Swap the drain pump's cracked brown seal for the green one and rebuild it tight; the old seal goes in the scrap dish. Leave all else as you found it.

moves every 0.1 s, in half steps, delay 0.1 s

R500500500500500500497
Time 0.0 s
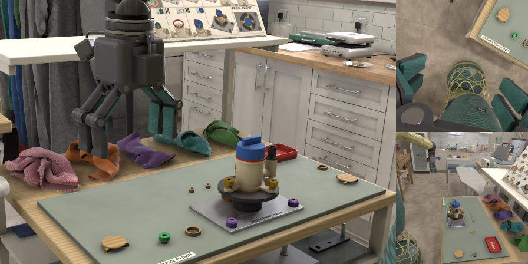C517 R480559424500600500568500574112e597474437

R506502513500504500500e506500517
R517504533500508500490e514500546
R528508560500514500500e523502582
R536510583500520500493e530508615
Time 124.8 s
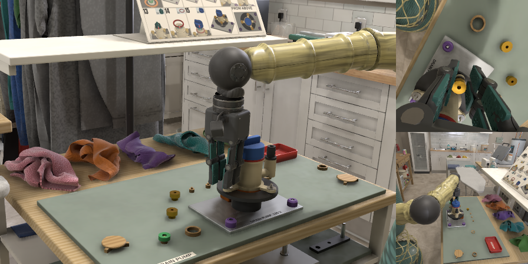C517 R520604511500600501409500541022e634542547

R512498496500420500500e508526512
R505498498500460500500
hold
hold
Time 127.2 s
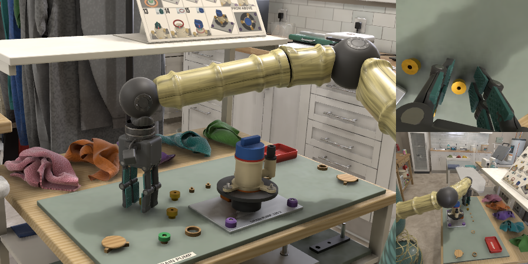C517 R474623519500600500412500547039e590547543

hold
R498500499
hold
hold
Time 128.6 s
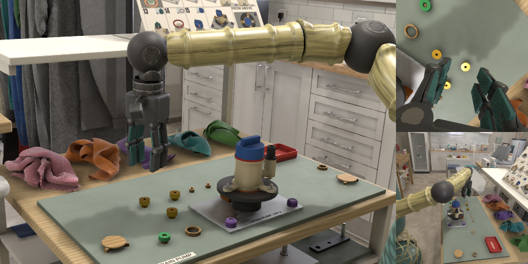C517 R480594519500600500415500552051e602535540

R598446508501520498500e594478507
R605458507499522497509e600486507
R607466506499522497500e605492507
R610468509500522500508e607498506
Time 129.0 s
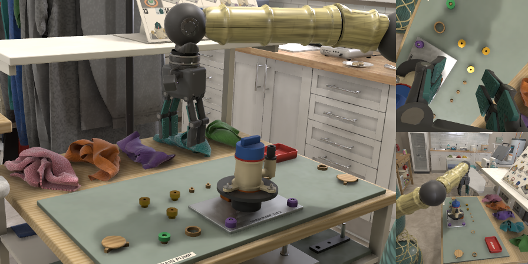C517 R501583521500600500423499564069e623531541

R610470511498522499500e606504503
R607470512499522497506e601508501
R593474509499520497500
R575484506499516497500
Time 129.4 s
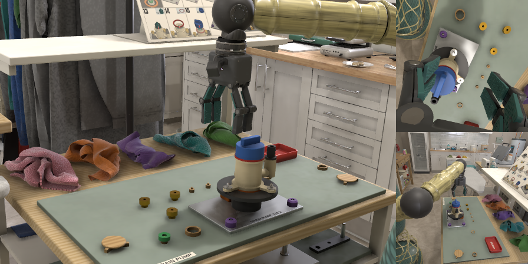C517 R525576523499600500435499576084e645532542

R546504503499510497500
R521522502501506498500
R506520500
hold
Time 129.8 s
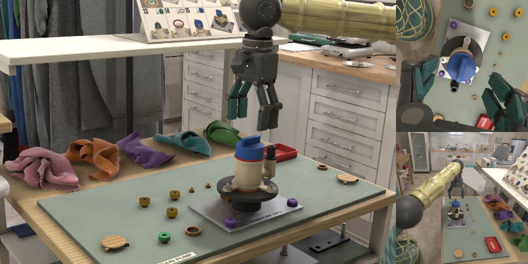C517 R533578524499600500440499580084e652534542

hold
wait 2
R500500500
hold
R499502502
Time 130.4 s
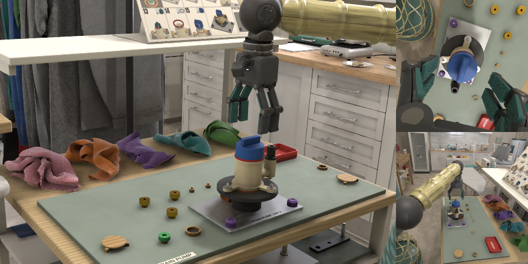C517 R534578524500600500440500580084e652534542

hold
hold
hold
R499516497
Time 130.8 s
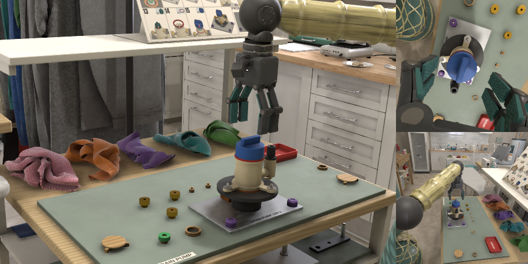C517 R533578524500600500440500580084e652535542

R499534497
R499546497e497520512
R499548497
R499544497
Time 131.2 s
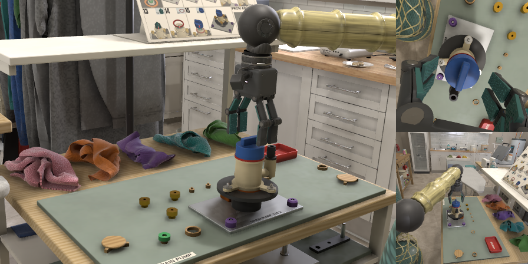C517 R533587524500600500440500580084e652538544

R499534497
R501518498
hold
hold
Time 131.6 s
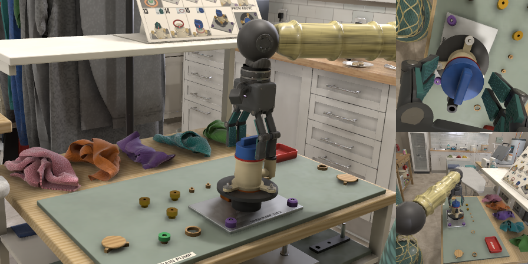C517 R533592524500600500440500580084e652539544

R498498499500500500460
R498498499500500500460
R500500500500500500460
R501500498500500500460
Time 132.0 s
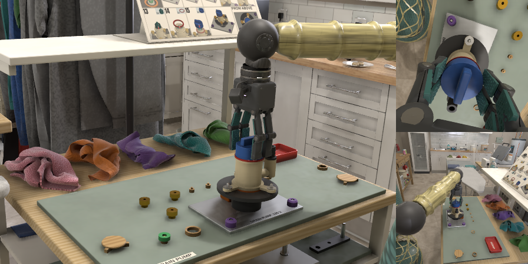C517 R533592524499600500440499580060e652539544

R500500500499500497490
R498500499501500498490
R499500497500500500490
hold
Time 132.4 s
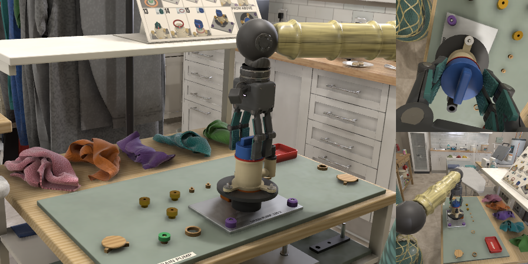C517 R533592524500600500440500580060e652539544

R500500500
hold
hold
hold
R500482500
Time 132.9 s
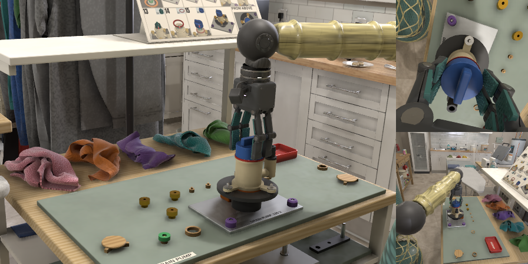C517 R533592524500600500440500580060e652539544

R500462500
R501444498e498486493
R504436500e503488493
R517448511
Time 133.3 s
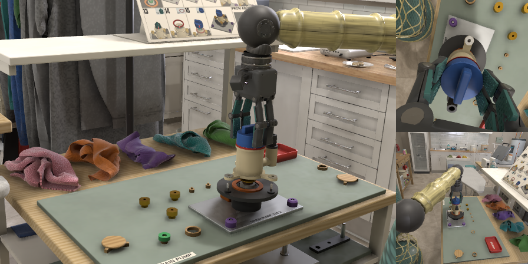C517 R534581524500600500440500580060e652536543

R530466522
R548490536
R563506548
R576518558e572552507
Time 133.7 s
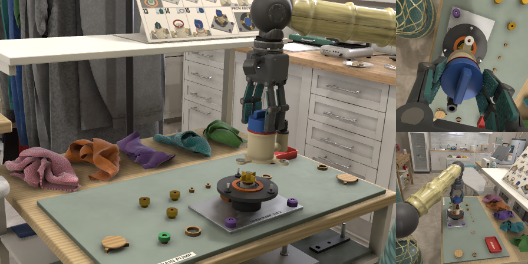C517 R543578532500600500440500580060e662540543

R583522563e577562507
R582522565e577562502
R579522566
R574530557
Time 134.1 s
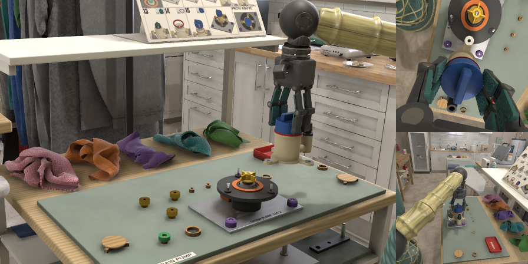C517 R561583546499600500440500580060e678553543

R567542548
R549556534
R529564520
R512568507
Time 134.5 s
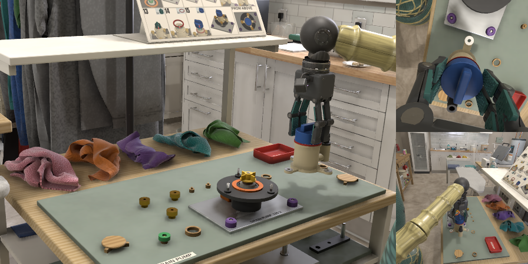C517 R572595554500600500440500580060e689565542

R504564501
R500548500e505524504
R498530499500500500525
R498514499
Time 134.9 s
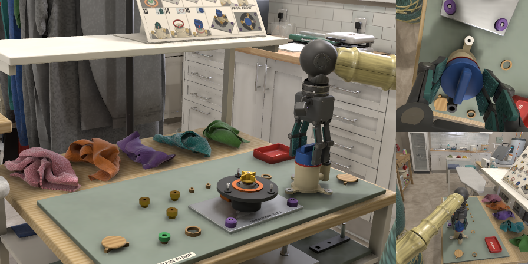C517 R573606554500600500440500580062e691570543

hold
hold
hold
hold
R498478499
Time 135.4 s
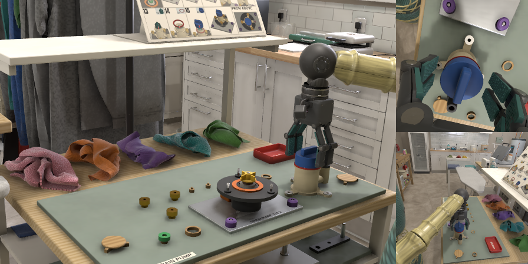C517 R573607554500600500440500580085e690570543

R496458499500498500497
R487448489500494500500
R475450477500486500490
R452466464500474500500
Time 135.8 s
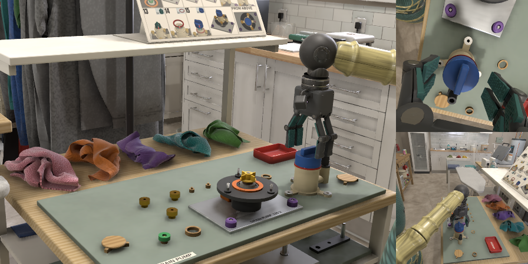C517 R571598553500600500437500578079e687564543

R434482450500462500492
R423492439500456500500e430456513
R418494435500454500493e423458515
R416498435500452500500e419458513
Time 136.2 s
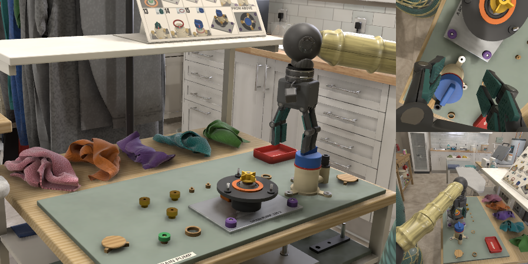C517 R557595542500600500418500557063e673554546

R416498435499452502494e419460509
R423498440499456502500e422466506
R431496447499462502500e429472504
R447498460499470502497
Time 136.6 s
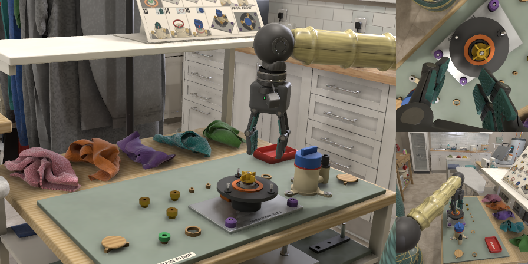C517 R539594529501600501404501527052e656546547

R465500473499480502500
R484500485499490502500
hold
R500500500
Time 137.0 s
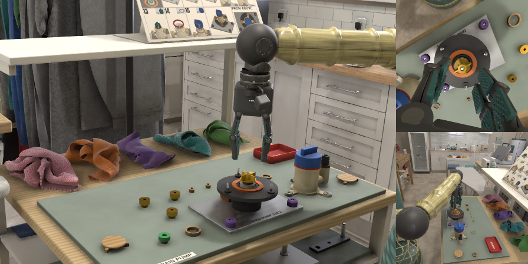C517 R533594524500600500401500514049e651544547

hold
R500502500
R500516500
R500532500
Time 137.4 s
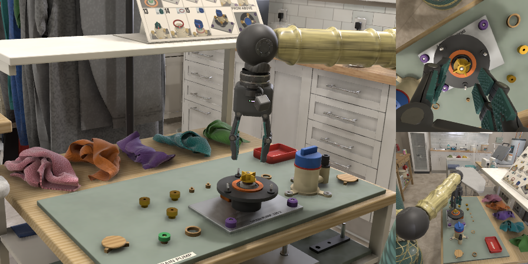C517 R533595524500600500401500514049e651545547

R500542500
R500540500
R500534500e499518508
R501528498
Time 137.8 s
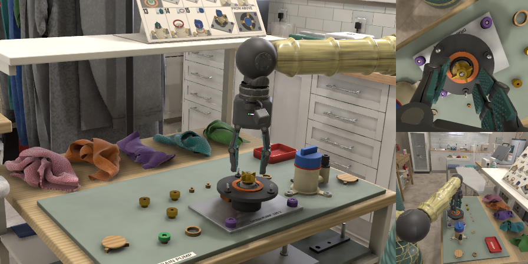C517 R533603524500600500401500514049e651548549

R501516498
hold
hold
R498498499500500500460
